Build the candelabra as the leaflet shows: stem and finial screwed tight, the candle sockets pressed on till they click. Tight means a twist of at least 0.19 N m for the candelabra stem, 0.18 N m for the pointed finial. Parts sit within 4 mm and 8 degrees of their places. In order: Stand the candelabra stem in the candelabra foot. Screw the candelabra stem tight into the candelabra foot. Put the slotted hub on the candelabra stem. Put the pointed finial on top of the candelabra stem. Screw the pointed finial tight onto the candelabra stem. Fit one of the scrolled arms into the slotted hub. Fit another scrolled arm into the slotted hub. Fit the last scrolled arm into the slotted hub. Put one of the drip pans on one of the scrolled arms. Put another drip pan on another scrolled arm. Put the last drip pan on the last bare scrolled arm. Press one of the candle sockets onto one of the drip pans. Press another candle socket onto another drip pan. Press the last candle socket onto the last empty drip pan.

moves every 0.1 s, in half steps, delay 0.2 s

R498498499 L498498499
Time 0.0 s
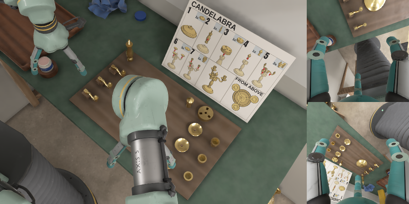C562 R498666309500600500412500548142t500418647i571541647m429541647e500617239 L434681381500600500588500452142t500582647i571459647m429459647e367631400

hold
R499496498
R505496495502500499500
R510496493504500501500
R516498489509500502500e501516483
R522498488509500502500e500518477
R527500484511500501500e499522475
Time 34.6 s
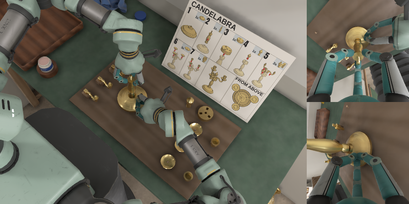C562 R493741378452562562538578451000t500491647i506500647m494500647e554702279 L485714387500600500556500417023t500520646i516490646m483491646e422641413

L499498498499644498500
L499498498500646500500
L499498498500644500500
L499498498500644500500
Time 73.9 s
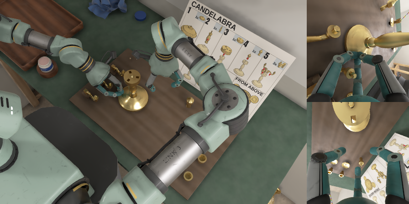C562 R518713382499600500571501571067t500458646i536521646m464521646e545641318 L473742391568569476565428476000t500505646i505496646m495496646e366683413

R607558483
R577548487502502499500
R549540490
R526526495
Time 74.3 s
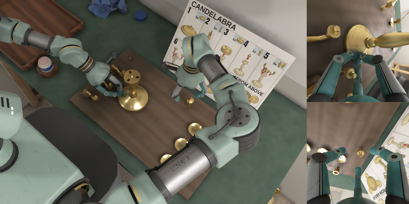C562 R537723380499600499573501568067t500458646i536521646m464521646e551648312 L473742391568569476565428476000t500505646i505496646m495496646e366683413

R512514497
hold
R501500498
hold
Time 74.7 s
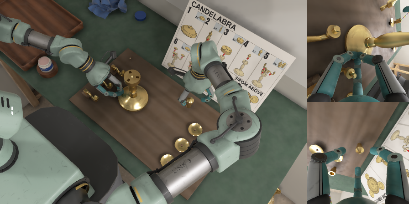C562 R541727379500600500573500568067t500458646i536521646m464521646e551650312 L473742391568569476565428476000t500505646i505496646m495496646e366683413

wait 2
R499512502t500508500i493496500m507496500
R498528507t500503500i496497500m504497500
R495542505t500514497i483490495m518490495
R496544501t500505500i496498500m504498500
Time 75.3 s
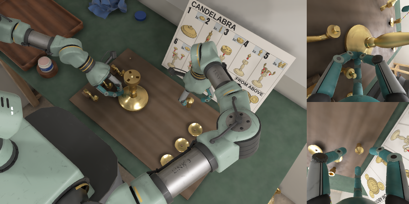C562 R540730380500600500573500568057t500463646i532518646m469518646e551652312 L473742391568569476565428476000t500505646i505496646m495496646e366683413

R500540500i498499501m502499501
R500532500t500505499i494497499m506496499
R499522498t500517494i479488491m521488490
R499512498t500504500i495497499m505497499
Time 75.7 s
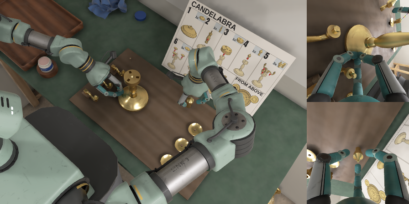C562 R540737381500600500573500568043t500470646i525515646m475514646e550656314 L473742391568569476565428476000t500505646i505496646m495496646e366683413

Rt500493503i508505504m491505504
Rt500489504i513508505m486508505
Rt500494502i509505503m490506503
Rt500499500i503501500m497502500
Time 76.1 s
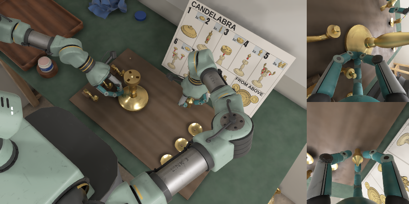C562 R540738381500600500573500568041t500470647i524514646m476514646e550658314 L473742391568569476565428476000t500505646i505496646m495496646e366683413

hold
hold
Rt500509500i492496500m508496500
Rt500512500i490494500m510494500
Rt500512500i490494500m510494500
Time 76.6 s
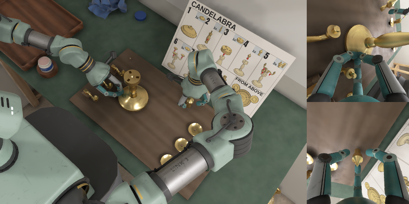C562 R540738381500600500573500568043t500471647i526515647m474515647e550658314 L473742391568569476565428476000t500505646i505496646m495496646e366683413

Rt500511500i489494500m511494500
Rt500499500i495498500m505497500
Rt500504498i496498498m504497498
Rt500511495i489494493m512493493
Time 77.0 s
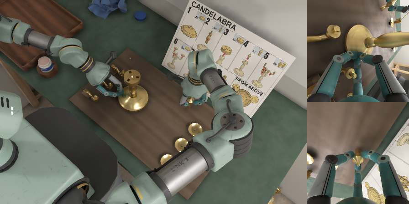C562 R540738381500600500573500568023t500481648i517509648m482510648e550657314 L473742390568569476565428476000t500505646i505496646m495496646e366683413

Rt500518491i481490488m520489487
Rt500519490i479488487m522487486
hold
Rt500512494i486492492m515490491
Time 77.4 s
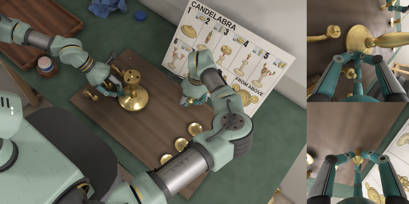C562 R540739381500600500573500568021t500482646i516509646m483510647e550658314 L473742391568569476565428476000t500505646i505496646m495496646e366683413

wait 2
R499486496
R499476496
R499464496
R499462496
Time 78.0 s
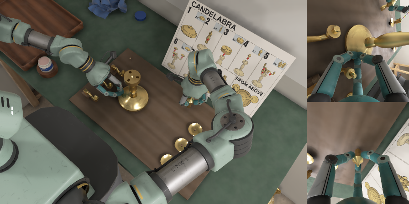C562 R540736381500600500573500568021t500482646i516509646m483510647e550657314 L473742391568569476565428476000t500505646i505496646m495496646e366683413

R499462496t500513494i485491492m516489491
R501468498t500515493i483490490m518488489
R501478498t500517492i481489489m520487488
Rt500518491i480488487m521486486
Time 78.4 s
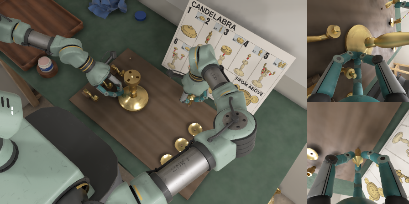C562 R540731381500600500573500568021t500482646i516509646m483510647e550653313 L473742391568569476565428476000t500505646i505496646m495496646e366683413

Rm521486487
Ri480488488
R499496496
hold
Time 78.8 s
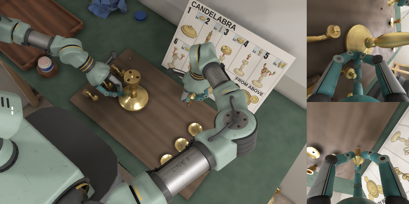C562 R540730381500600500573500568020t500482646i515509646m483510646e550652313 L473742391568569476565428476000t500505646i505496646m495496646e366683413

hold
R489476499500496500500
R477456498500494500500
R451434503500490500500e489470511
R429424505500484500500e482462517
R405412510500472500500
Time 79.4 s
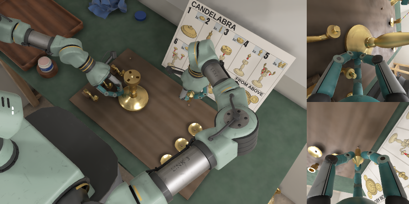C562 R535723381500600500570500571020t500482646i515509646m483510646e550649314 L473742391568569476565428476000t500505646i505496646m495496646e366683413

R389408510500460500500
R379406511500454500500
R374410510498456501500
R375414512500454500500
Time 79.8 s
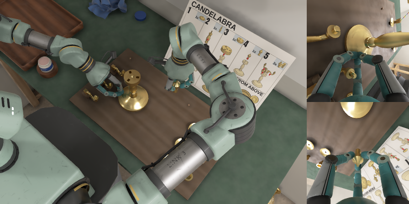C562 R519710383500600500555500583020t500482646i515509646m483510646e544639318 L473742391568569476565428476000t500505646i505496646m495496646e366683413

R379420511500454500500
R389430510500460500500
R400444507500474500500
R424466504501486502500
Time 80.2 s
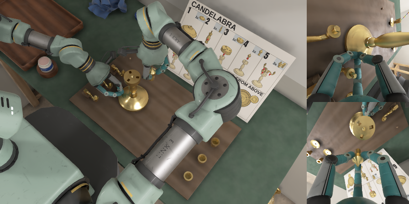C562 R496695386501600500529500596020t500482646i515509646m483510646e534629326 L473742391568569476565428476000t500505646i505496646m495496646e366683413

R448484500
R472496497
R484498496
Ri481488488m521485486
